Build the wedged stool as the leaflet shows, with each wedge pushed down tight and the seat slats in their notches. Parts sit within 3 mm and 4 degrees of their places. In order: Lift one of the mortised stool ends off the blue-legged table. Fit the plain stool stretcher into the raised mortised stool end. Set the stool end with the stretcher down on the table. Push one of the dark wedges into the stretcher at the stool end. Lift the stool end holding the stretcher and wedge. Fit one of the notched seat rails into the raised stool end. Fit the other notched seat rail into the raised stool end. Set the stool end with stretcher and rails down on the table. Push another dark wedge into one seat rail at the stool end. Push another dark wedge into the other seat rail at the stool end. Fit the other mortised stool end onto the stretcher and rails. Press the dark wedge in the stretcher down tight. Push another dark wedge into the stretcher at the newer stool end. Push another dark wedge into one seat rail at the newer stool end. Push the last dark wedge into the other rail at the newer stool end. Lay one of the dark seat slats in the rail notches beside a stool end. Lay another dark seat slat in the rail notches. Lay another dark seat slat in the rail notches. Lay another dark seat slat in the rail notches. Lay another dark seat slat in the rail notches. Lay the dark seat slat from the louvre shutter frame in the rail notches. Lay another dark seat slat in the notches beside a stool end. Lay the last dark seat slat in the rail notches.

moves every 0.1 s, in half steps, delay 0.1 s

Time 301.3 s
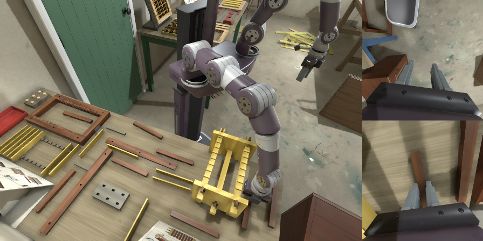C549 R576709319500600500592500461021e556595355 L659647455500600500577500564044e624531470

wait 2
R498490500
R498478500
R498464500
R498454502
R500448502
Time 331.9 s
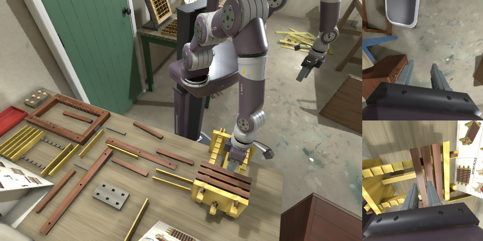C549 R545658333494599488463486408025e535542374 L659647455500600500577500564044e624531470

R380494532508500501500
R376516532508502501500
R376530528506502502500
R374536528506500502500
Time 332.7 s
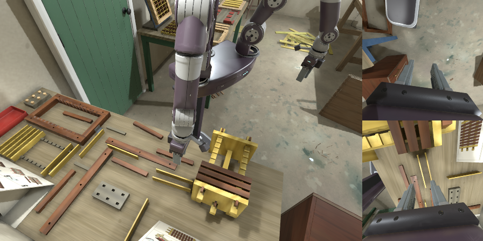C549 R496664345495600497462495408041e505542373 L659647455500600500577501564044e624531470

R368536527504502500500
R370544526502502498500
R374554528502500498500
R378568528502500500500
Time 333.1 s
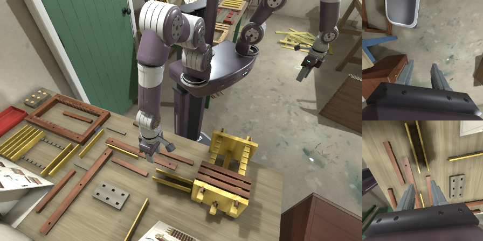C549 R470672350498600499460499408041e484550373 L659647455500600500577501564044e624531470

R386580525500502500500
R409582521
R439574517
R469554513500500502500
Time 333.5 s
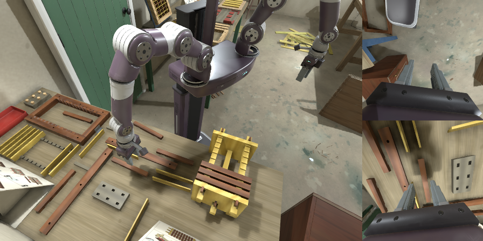C549 R447688355501600500459500409041e466567374 L658647455500600500577500564044e624531470

R489532507
R498514502
hold
hold
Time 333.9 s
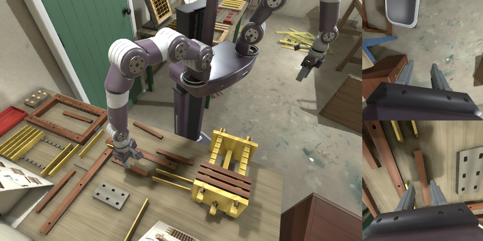C549 R443697357500600500459501409041e462574374 L659647455500600500577500564044e624531470

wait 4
R502498502
hold
hold
hold
R500508500
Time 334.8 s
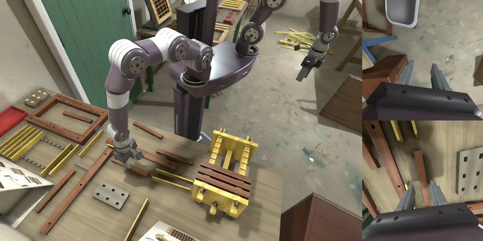C549 R443697357500600500459500409041e462574374 L659647455500600500577500564044e624531470

R502518498
R504530498
R504536498
R502534500
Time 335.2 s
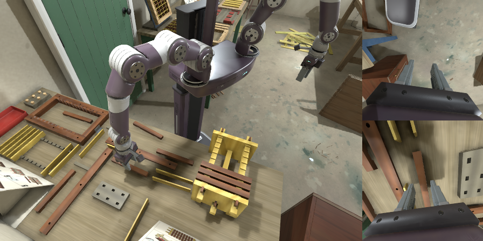C549 R444702356500600500459500409041e461578373 L659647455500600500577500564044e624531470

R500528502
R500522502498500502500
R500518500
R502510500
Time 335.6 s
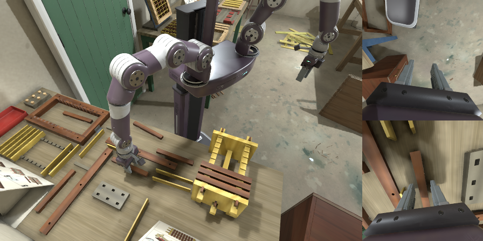C549 R444708356499600500459500409041e460584372 L659647455500600500577500564044e624531470

R500504500
hold
hold
R502498502500500500460
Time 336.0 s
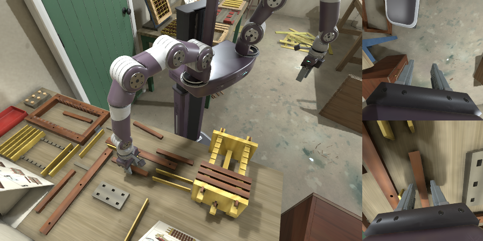C549 R443709356499600500459500409041e460586371 L659647455500600500577500564044e624531470

hold
hold
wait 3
R502486502
R504470502
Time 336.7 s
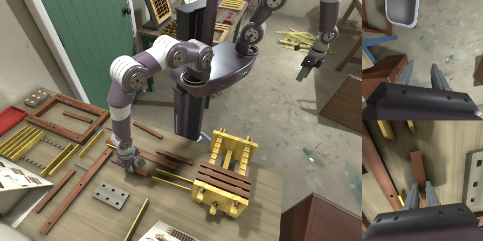C549 R444709356499600500459500409021e460586371 L659647455500600500577500564044e624531470

R510440499
R524412496
R550386494
R578376492500498500500
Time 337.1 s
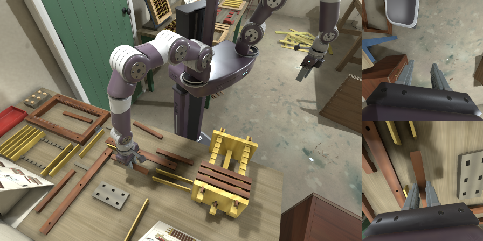C549 R446698355499600499459499409021e464575372 L658647455500600500577500564044e624531470

R604384490500498502500
R617402487500498502500
R625424482500498502500
R625440480498498500500e594440498 Le498500500
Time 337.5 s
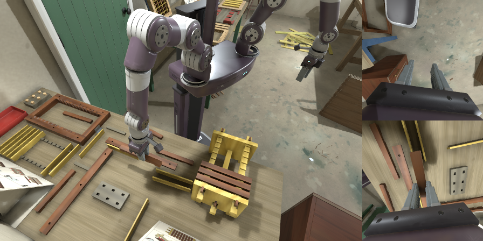C549 R465674352496600499460497408021e481552374 L659647455500600500577500564044e624531470

R625446484498498500500
R623448488498498500500
R625446488496498500500
R625446488
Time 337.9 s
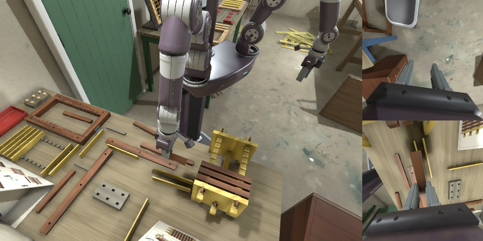C549 R491663348494600497462495408021e502541375 L659647454500600500577500564044e624531470

R623446488496500498500
R621450488496500498500
R621464486494498498500
R623482482494498498500
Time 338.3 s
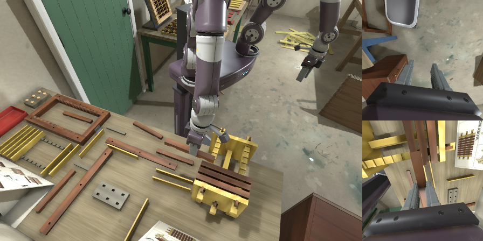C549 R516652345492600494462491408021e519534382 L659647455500600500577500564044e624531470

R623508480494500496500
R617532481494500496500
R597552482494500496500
R575562486
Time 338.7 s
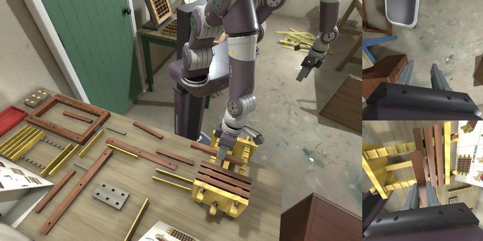C549 R541652341492599490463487408021e532537381 L659647455500600500577500564044e624531470

R546556492496500496500
R522544498
R506526502
R500510502
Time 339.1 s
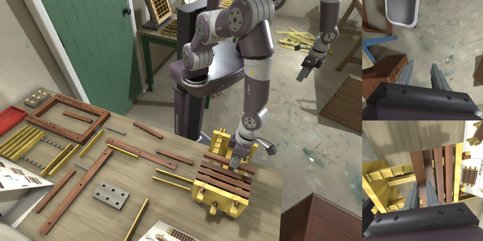C549 R552664338493599487462486408021e541546375 L659647455500600500577500564044e624531470

hold
hold
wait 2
R498500502
R496500502
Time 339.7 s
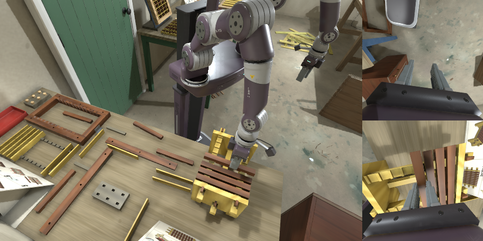C549 R553666338494599487463486408021e542547374 L659647455500600500577500564044e624531470

hold
hold
hold
R498502502
R498506502
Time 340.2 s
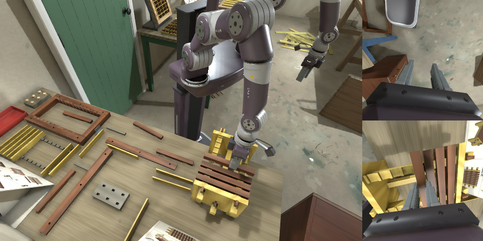C549 R552666338494599487462486408021e542547374 L659647455500600500577500564044e624531470

R496508502
R496510504
R498510504
R498508502500498500500
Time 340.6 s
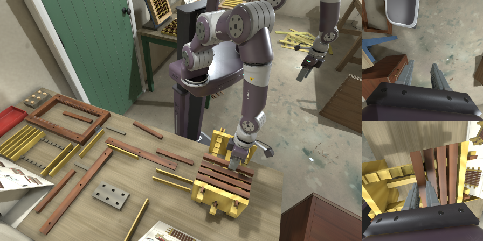C549 R552668339494599487462486408021e542548373 L659647455500600500577500564044e624531470

R498506500
hold
hold
hold
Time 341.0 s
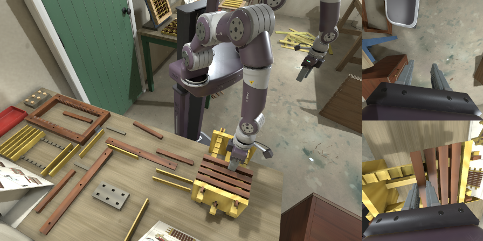C549 R552669339494599487463486408021e542550372 L659647455500600500577500564044e624531470

R500500502
R500502502
R498502502
R498502502
R498502504
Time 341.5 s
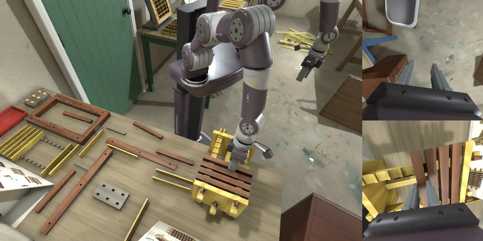C549 R552670339494599487463486408021e542550372 L659647455500600500577500564044e624531470

R500502504
R500504504500500498500
hold
hold
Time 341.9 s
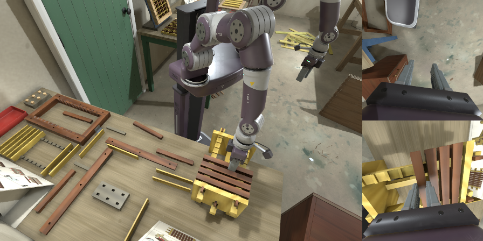C549 R552671339494599487463486408021e543550372 L659647455500600500577500564044e624531470

R498500502500500500515
R498500502500500500504
hold
R498502504
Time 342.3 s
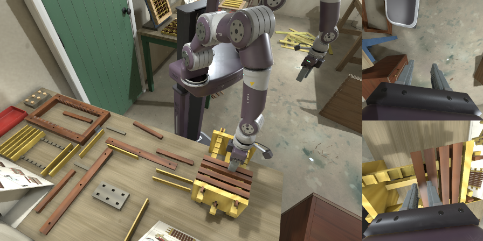C549 R552671339494599487463485408025e543550372 L659647455500600500577500564044e624531470

hold
hold
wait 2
R498486502
R496470502
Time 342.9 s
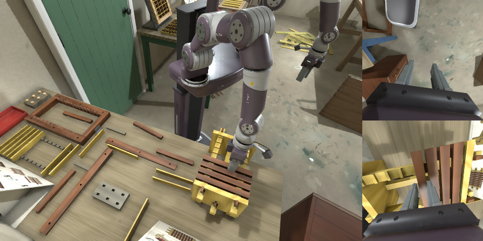C549 R552671339494599487463485408025e543551372 L659647455500600500577500564044e624531470

R488446505502498500500
R475428512504498500500
R449422520506498498500
R428432528508498497500
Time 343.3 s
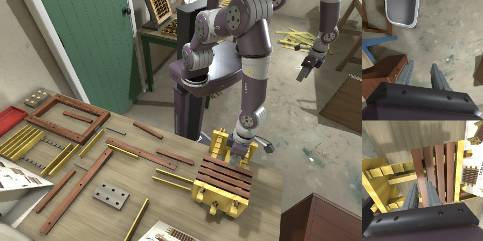C549 R550661340494599488464487408025e539543377 L659647455500600500577500564044e624531470

R411462535510498499500
R401494538510498499512
R397532538508498497500
R395562541508498497500
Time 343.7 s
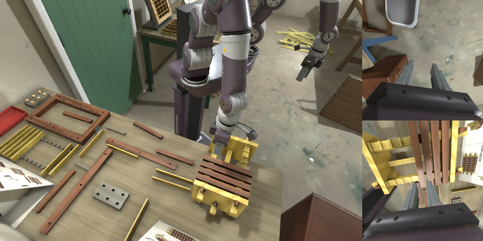C549 R533653347496600493465493407027e527534383 L659647455500600500577501564044e624531470

R393592541508500497500e436554427 Le498500500
R395610539506500498500
R403614536504500498500e419596446 Le502500500
R416604533e425600486 Le504500500
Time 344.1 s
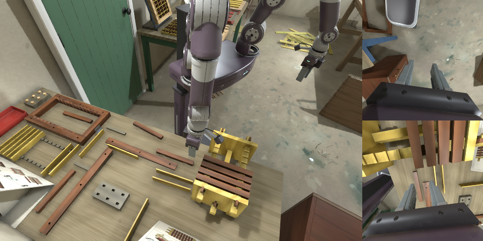C549 R512670355499600498466498406037e513545370 L659647455500600500577501564044e624532470

R439574521502500500500e447576510 Le504500500
R461546511e467550515 Le504498500
R480520504e483524511
Re497508508
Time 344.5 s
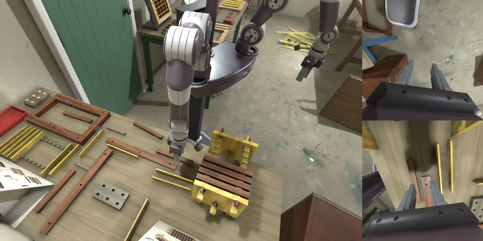C549 R499688360501600501466501406037e500561367 L659647455500600500577500564044e625531470

R498498498
hold
hold
B499501500
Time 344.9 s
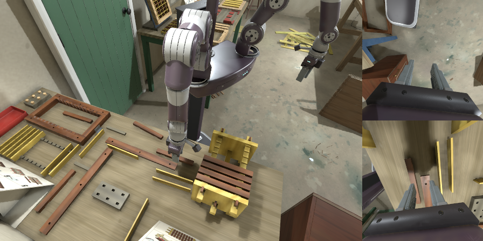C549 R498689360500600501466501406037e500563368 L659647455500600500577500564044e625531469

B495507498
B488517494
B483523492
B485520493
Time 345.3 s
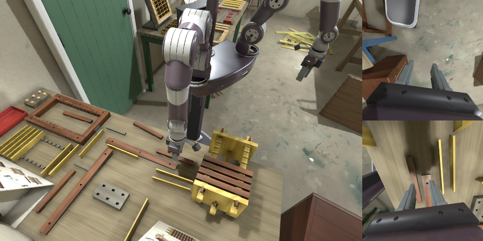C549 R498690363500600501465501406037e500562372 L659647456500600500578500563044e626531473

hold
hold
hold
hold
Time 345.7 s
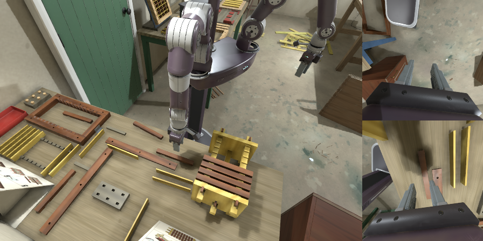C549 R498688373500600500464500407037e500562379 L661647464500600499578501562044e627531478

hold
hold
hold
hold
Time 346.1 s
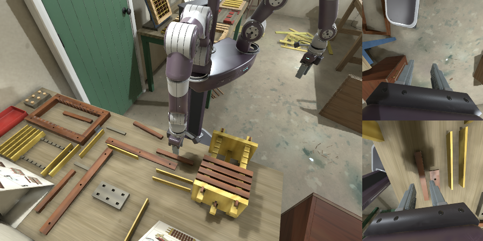C549 R498689371500600501464500407037e500562379 L661647462500600500578500562044e627531478

hold
hold
R500508502
R500520504
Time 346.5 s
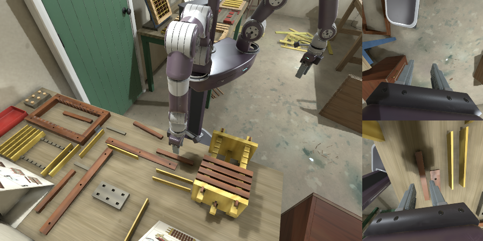C549 R498689371500600501464500407037e500562379 L661647462500600500578500562044e627531478

R500540502
R500556500e504558506 Le502500500
R500558500498502500500e505560512 Le502500498
R500550502e505552512 Le502500498
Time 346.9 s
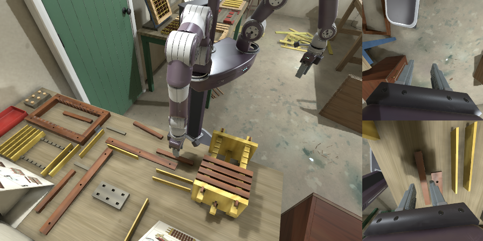C549 R498697371500600501464501407037e501571379 L661647462500600500578500562044e627531478

R500536502
R500526502
R498522500
R498520502
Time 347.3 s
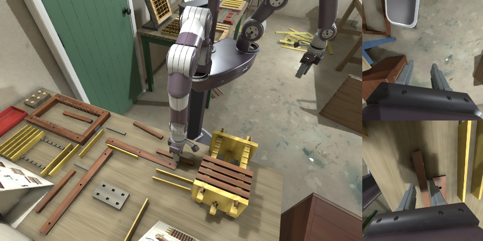C549 R498706371500600500463500407037e501580379 L661647462500600500578500562044e628531477

R498512502
R500504500
hold
R500500502
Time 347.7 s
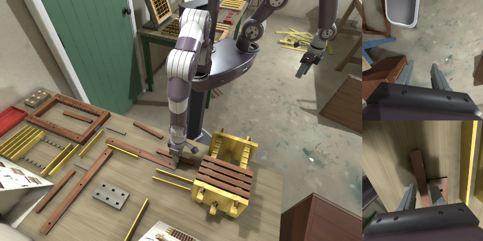C549 R498709371500600500463500407037e500583379 L661647462500600500578500562044e628531477

hold
R498498502500500500464
hold
hold
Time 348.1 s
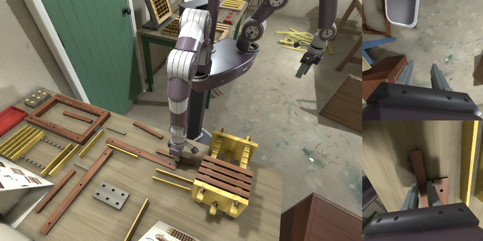C549 R498709371500600500463500407021e500583379 L661647462500600500578500562044e628531477

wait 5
R502498502
hold
hold
hold
R498486500
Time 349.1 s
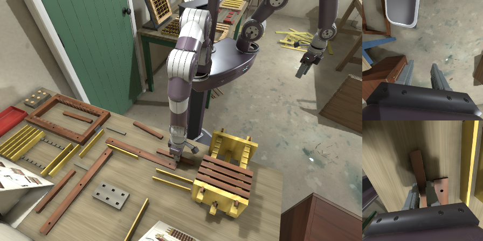C549 R498709371500600500463500407021e501583379 L661647462500600500578500562044e628531477

R500466500
R500438500
R500412500e505416508 Le500502500
R500384500e505390510 Le498500500
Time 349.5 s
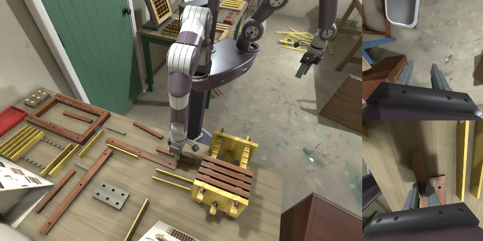C549 R498703371500600500463500407021e501576380 L661647462500600500578500562044e628531477

R500368502
R498364502502500500500
R502370502
R509376491
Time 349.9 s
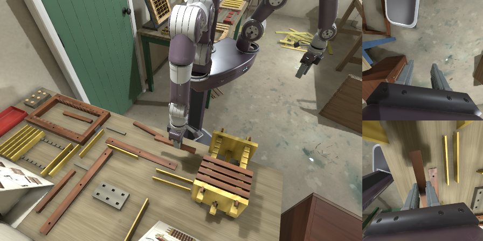C549 R498677370499600499463499407021e504552388 L661647462500600500578500562044e628531477

R518388474
R538414451500498500500
R559442433498498500500
R584470425496500500500
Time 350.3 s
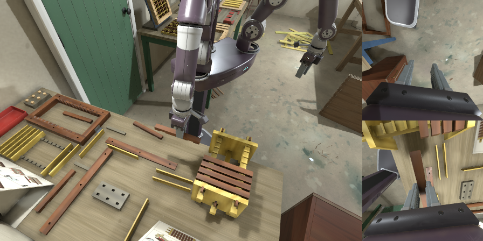C549 R503654365499600499463499407021e510537400 L661647462500600500578500562044e628531478

R604490425496500500500
R617496434494500502500
R622496446490500503500
R626492466488500503500
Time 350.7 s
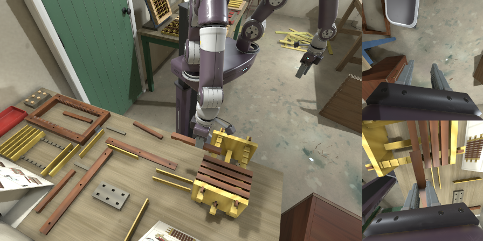C549 R522650350496600497464496407021e521538395 L661647462500600500578500562044e627531477

R625490484488500501500
R610496497490502499500
R589506505492502499500
R557528507
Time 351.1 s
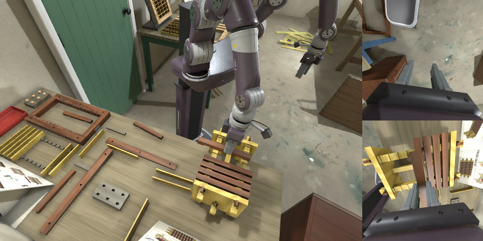C549 R547649345493599489463488408021e534540394 L661647462500600500578500562044e627531478

R530546504
R510560503498500498500
R502564500498500498500
R498552502
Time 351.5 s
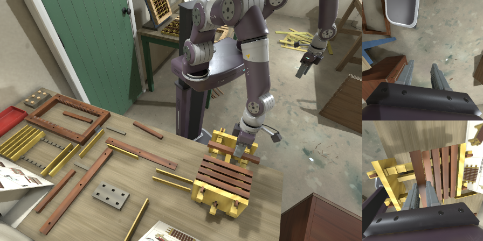C549 R556658346493599488463486408021e540546391 L661647462500600500578500562044e627531478

R496534502
R496518502
hold
hold
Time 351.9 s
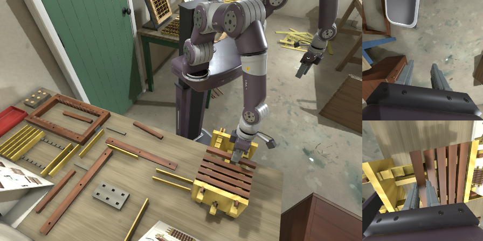C549 R555666346494599487463486408021e542551387 L661647462500600500578500562044e627531478

hold
R498500500
R498504500
R496508500
R494510500
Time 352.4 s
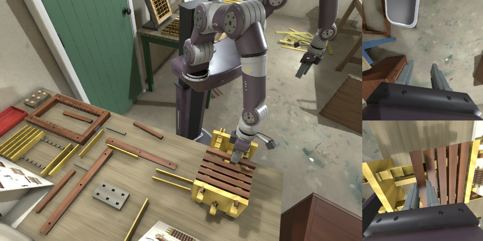C549 R555667346494599487463486408021e542551387 L661647462500600500578500562044e627531478

R494510500
R496508500
R498504500
R498502502
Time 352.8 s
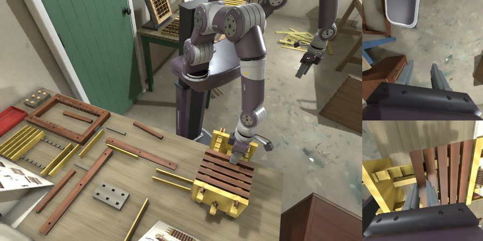C549 R554669345494599487463486408021e542553386 L661647462500600500578500562044e627531478

R498500502
R500500500
hold
R500500502
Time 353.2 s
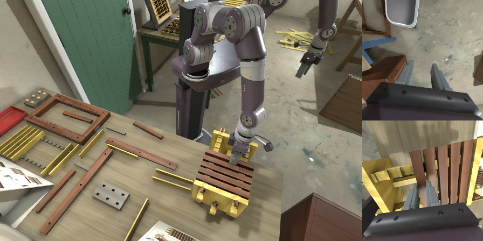C549 R555670345494599487463486408021e542554386 L661647462500600500578500562044e627531478

R498500504
R498500504
R500500504
R500502502
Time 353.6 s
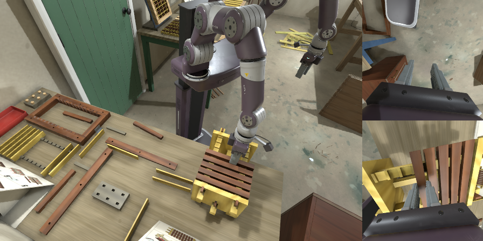C549 R555670346494599487463486408021e542554386 L661647462500600500578500562044e627531478

hold
R498502500
hold
hold
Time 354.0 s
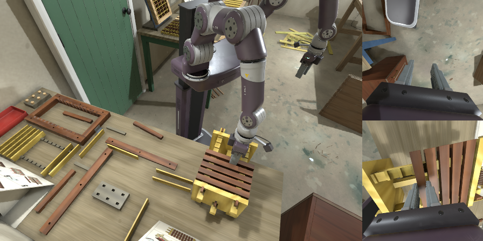C549 R555671346494599487463486408021e542554385 L661647462500600500578500562044e627531478

hold
R498498502500500500515
R498498502500500500504
hold
hold
